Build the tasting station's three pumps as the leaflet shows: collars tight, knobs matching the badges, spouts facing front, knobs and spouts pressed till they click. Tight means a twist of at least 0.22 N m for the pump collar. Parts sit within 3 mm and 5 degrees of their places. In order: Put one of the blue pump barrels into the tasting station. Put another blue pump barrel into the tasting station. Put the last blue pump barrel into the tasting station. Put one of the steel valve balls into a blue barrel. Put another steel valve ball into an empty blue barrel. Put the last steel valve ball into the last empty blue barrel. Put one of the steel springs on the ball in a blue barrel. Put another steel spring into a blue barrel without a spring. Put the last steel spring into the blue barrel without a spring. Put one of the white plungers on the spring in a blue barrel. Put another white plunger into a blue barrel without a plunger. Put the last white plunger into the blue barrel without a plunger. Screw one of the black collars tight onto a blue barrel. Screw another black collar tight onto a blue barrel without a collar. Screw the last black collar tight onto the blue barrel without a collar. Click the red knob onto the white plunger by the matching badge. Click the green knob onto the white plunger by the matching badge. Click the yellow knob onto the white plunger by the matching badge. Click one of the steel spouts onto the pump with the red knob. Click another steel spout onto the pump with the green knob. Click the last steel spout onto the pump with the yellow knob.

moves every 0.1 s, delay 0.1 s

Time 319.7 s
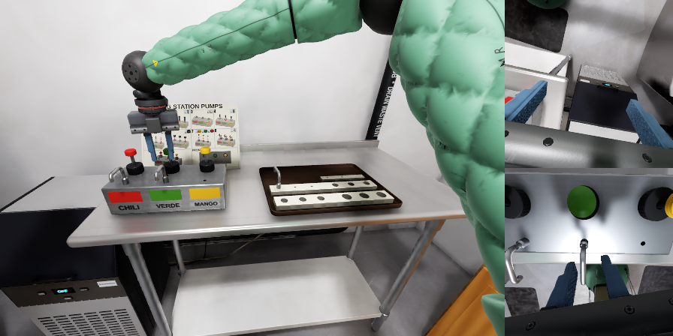C528 R432557375500600501593500536033e552472340 L359537318500600499401500489110e314503201 E494527

R515498499500481500500
R517499500500482500500
R520500501499481500500
R522501502499481500500
R523501502500481500500
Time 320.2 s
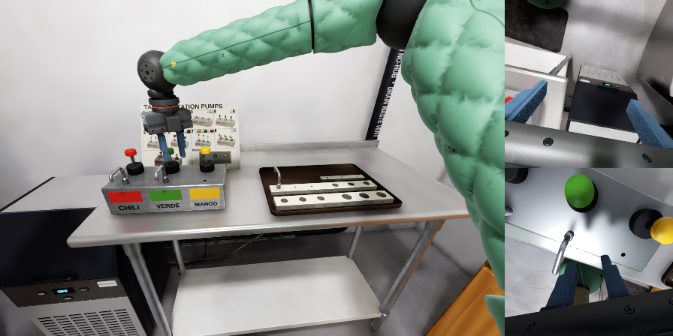C528 R441557376500600500574500567033e562476344 L359537318500600499401500489110e314503201 E494527

R525502502500481500500e518512506
R528503501500481500500
R529504502500481500500
R529504504500481500500
R529505505500482500500
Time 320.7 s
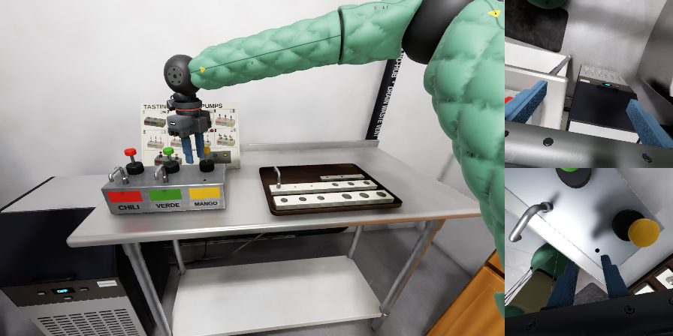C528 R455559377499600500545500590033e576482346 L359536318500600499401500489110e314503201 E494527

R530506504499482500500
R530506505499481500500e522516505
R529506505500481500500e520515504
R529506505500481500500e522516503
R529507505500482500500e521518503
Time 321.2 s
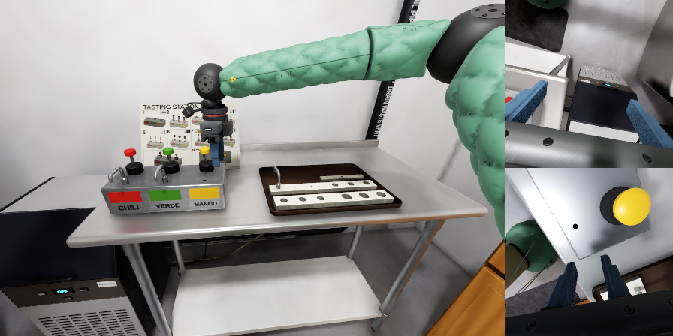C528 R471563380499600499510501600033e591490347 L358537318500600499401500489110e314503201 E494527

R529507506500481500500e521518503
R528506507500481501500e520518502
R528506507499481501500e519517501
R528507508499481500500
R528507509500481500500
